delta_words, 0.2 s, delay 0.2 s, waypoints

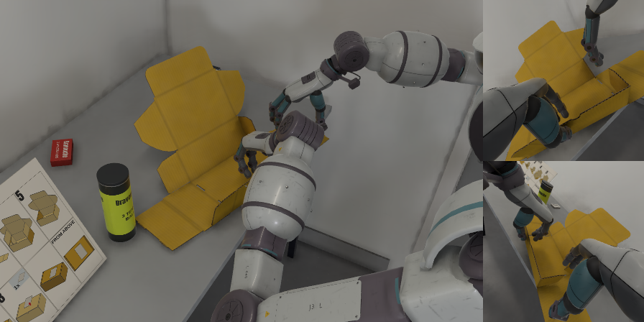R 196 865 1189, 0 100 0, -100 0 0, 95, tips 21 0 153, 30 113 154, 6 117 154. L 79 919 1038, -6 100 5, 74 7 -67, 20, tips 21 -31 152, 29 -71 154, 3 -72 153. Base. Camera 1810, 3 65 76, 100 -4 0

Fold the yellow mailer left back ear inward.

R left 40 near 10 ccw 2 close 14t500506500i500491500m500492500 L left 20 up 50 near 20 tipaway 6 ccw 3 tipright 4 open 31t500512501i500481501m503481501 B500500500
